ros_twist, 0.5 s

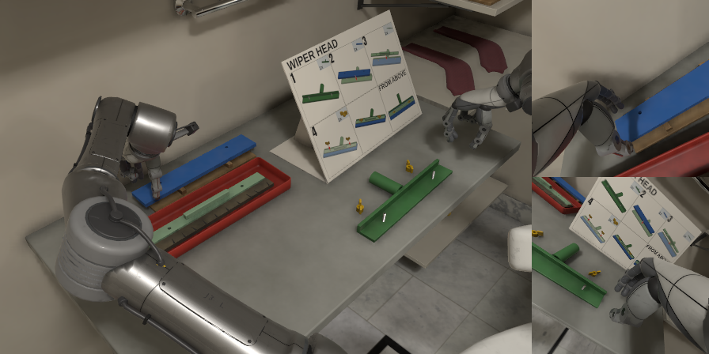R 662 -254 93, 0 0 -100, 86 51 -1, 34, tips 14 26 134, 25 76 136, 7 76 135, -11 43 71. L 745 468 56, 0 0 -100, -87 -50 0, 66, tips 12 -10 134, 26 -92 136, 7 -92 135, -11 -43 71. Base. Camera -143 410 752, 76 -18 -63, -25 -97 -2

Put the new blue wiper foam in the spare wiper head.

right_twist: {linear: {x: 0.000, y: -0.001, z: 0.000}, angular: {x: 0.00, y: 0.00, z: 0.00}}
right_gripper: {position: 0.034}
right_thumb: {thumb_x: 0.000, thumb_y: 0.000, thumb_z: 0.000}
right_index: {index_x: 0.000, index_y: 0.000, index_z: 0.000}
right_middle: {middle_x: 0.000, middle_y: 0.000, middle_z: 0.000}
right_ring: {ring_x: 0.000, ring_y: 0.000, ring_z: 0.000}
left_twist: {linear: {x: 0.002, y: 0.002, z: -0.022}, angular: {x: 0.00, y: 0.00, z: 0.00}}
left_gripper: {position: 0.066}
left_thumb: {thumb_x: 0.000, thumb_y: 0.000, thumb_z: 0.000}
left_index: {index_x: 0.000, index_y: 0.000, index_z: 0.000}
left_middle: {middle_x: 0.000, middle_y: 0.000, middle_z: 0.000}
left_ring: {ring_x: 0.000, ring_y: 0.000, ring_z: 0.000}
cmd_vel: {linear: {x: 0.000, y: 0.000}, angular: {z: 0.000}}
